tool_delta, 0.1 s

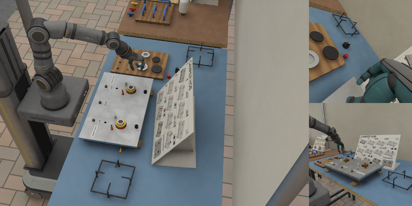R -52 1114 1186, 1 100 0, 100 -1 9, 16, tips 13 19 104, 13 60 106, 6 37 63. Base. Camera 1229, 2 76 65, 100 -3 0

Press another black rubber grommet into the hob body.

R556481503500501486499t500500500i499499500m500500500
